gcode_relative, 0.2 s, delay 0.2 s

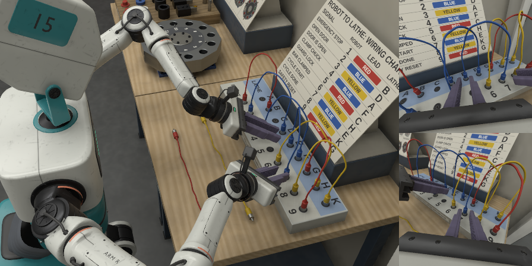R 596 -152 92, 75 43 -50, 49 -87 0, 24. L 645 -7 92, 84 -24 -48, -27 -96 0, 23. Base. Camera 184 -823 973, 20 69 -69, 96 -28 0

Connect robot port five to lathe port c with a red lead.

T1 G91 G1 X-15.3 Y-8.9 Z3.3 A-3.7 B2.3 C2.0 S23.5
T2 G91 G1 X-31.6 Y11.8 Z2.6 A3.6 B2.7 C-2.4 S23.5
